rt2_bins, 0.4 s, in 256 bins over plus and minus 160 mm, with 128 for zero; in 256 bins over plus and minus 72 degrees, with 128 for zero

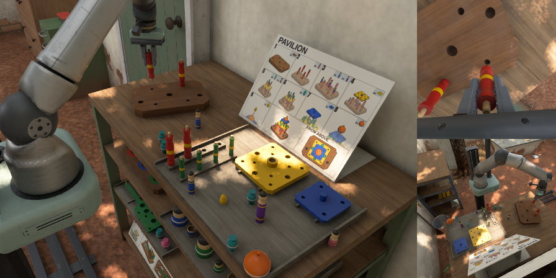R 501 373 1000, 0 0 -100, -74 67 0, 21. Base. Camera -2 -743 1533, 46 67 -59, 83 -56 0

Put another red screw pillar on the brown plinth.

0 126 128 112 128 128 128 254 128 128 128
